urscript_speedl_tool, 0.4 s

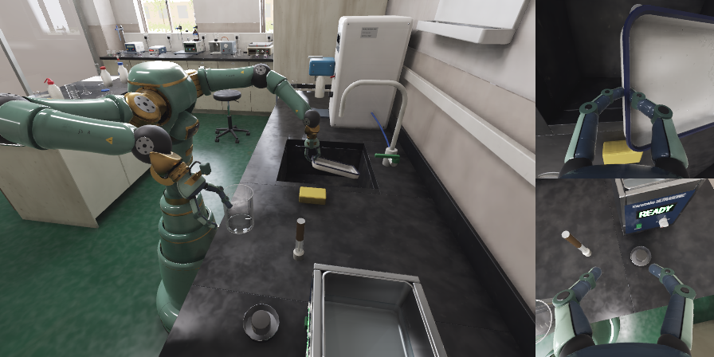R -92 318 367, 65 72 -24, -34 0 -94, 47, tips 0 -29 96, 0 29 97. L 172 511 910, 10 99 -2, 98 -10 -18, 0, tips 0 4 96, 0 -4 96. Camera 1378, -1 55 84, 100 1 0

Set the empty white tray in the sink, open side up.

speedl(in_tool([0.000, 0.000, 0.000, 0.00, 0.00, 0.00]), a=5) # right
rq_move(109) # right
set_thumb([0.000, 0.000, 0.000]) # right
set_index([0.000, 0.000, 0.000]) # right
speedl(in_tool([0.000, 0.000, 0.000, 0.00, 0.00, 0.00]), a=5) # left
rq_move(255) # left
set_thumb([0.000, 0.000, 0.000]) # left
set_index([0.000, 0.000, 0.000]) # left
